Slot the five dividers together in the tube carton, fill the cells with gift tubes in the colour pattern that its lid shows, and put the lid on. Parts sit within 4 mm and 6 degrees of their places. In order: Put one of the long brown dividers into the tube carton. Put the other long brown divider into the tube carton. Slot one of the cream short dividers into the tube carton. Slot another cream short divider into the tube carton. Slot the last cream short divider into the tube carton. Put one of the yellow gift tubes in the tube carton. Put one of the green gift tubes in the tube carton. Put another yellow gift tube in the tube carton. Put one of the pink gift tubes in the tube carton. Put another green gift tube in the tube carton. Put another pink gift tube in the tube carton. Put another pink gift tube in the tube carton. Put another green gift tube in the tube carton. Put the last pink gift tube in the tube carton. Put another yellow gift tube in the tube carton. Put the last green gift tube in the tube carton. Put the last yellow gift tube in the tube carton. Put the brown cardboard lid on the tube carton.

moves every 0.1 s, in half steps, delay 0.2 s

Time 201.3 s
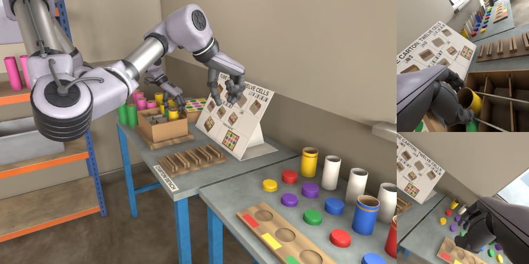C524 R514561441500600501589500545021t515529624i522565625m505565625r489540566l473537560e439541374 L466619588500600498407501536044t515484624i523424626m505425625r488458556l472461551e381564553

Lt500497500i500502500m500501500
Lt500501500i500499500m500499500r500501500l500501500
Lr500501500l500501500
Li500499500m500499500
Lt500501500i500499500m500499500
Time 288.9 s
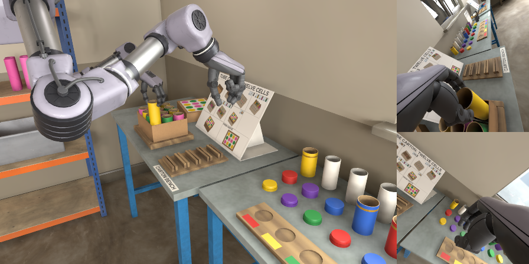C524 R514561441500600501589499545021t515529624i522565625m505565625r489540566l473537560e439541374 L447600561502600500411501546044t515483624i523424625m505425625r488457555l472460551e364570528

L501556504
L501564504
L499564502
L500554500
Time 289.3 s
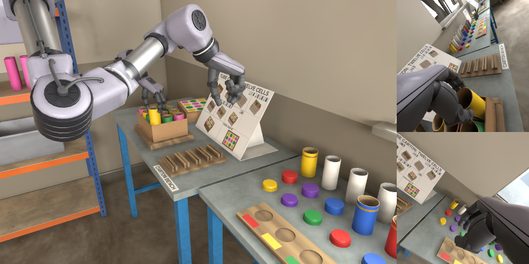C524 R514561441500600501589499545021t515529624i522565625m505565625r489540566l473537560e439541374 L447608562502600500411501546044t515483624i523424625m505425625r488457555l472460551e362570529

L500532500
L500512500
hold
hold
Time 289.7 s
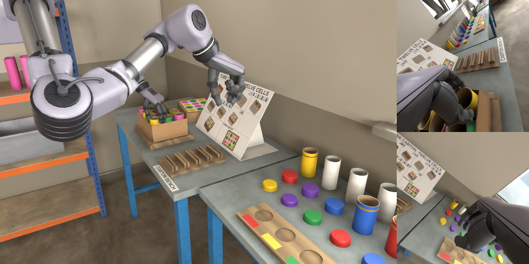C524 R514561441500600501589500545021t515529624i522565625m505565625r489540566l473537560e439541374 L447619562502600500411501546044t515483624i523424625m505425625r488457555l472460551e361570529

Lt500491499i500504500m500505499
Lt500497500i500501500m500502500
Lt500501500i500499500m500499500
hold
Lt500501500i500499500m500499500
Li500499500m500499500
Lt500503500i500497500m500497500
Lt500504500i500496500m500495500r500501503l500501502
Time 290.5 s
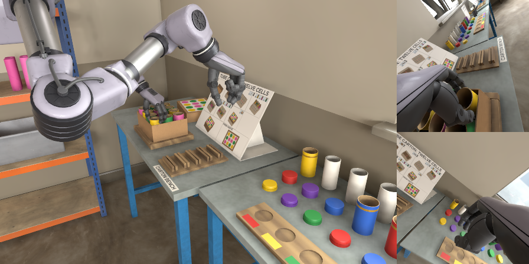C524 R514561441500600501589499545021t515529624i522565625m505565625r489540566l473537560e439541374 L447619562502600500411501546047t515485624i523422626m505423626r488457555l472460551e361570529

Lt500503500r500501505l500501504
Lt500501500r500501506l500501504
R502500501 L502496501500498500500r500501506l500501505
R508498509 L507476498496494501500r500501505l500501504
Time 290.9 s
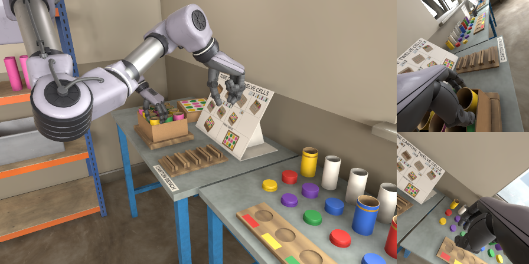C524 R514561441500600501589500545021t515529624i522565625m505565625r489540566l473537560e439541374 L447619562502600500411501546055t515489624i524418626m505419626r488458559l472461554e361570529

R514496517498502499500t500497501i500503500m500503501 L516452494489488503500r500501504l500501504
R515498521490508497500t500494501i501506500m500506501 L532422491478476504500l500501502
R513500520483514495500t500491500i501509500m500509500 L544406486469466507500
R511500520481516494500t500489500i501510500m500511500 L551402482462460510500
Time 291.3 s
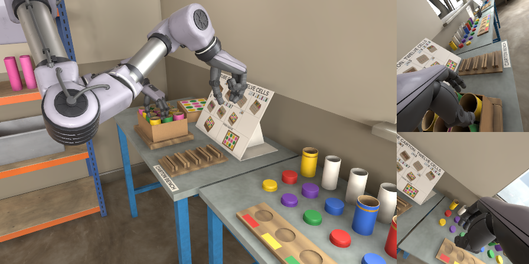C524 R516560443501600500590500544024t515527624i522566625m505566625r489540566l473537560e439546380 L449613561501600495408502540055t515488624i524418626m505418626r489460565l473462559e362570529

R511500520479518494500t500489500i501511500m500511500 L556408481457458510500
R513500520476518495500t500489500i501511500m500511500 L560414480455458510500
R514502525476520495500t500489500i501511500m500511500 L559420482453460509500
R515504527474520495500t500488500i501511500m500511500 L562422481453458511500
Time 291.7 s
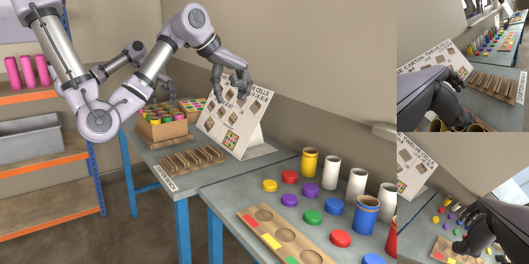C524 R519560446504599487594500533049t515515625i523579625m505579626r489540566l473537560e439562411 L460594556500595469401503512055t515488624i524418626m505418626r489460566l473462559e372569530

R515508525473522494500t500488500i501511500m500511500 L562428481452458513500
R516510523473522494500t500488500i501511500m500511500 L563434483450460514500
R514516523473522492500t500489499i501509500m500511499 L563440485450460514500
R514534523481514494500t501490499i501507500m500511500 L565446486449460516500
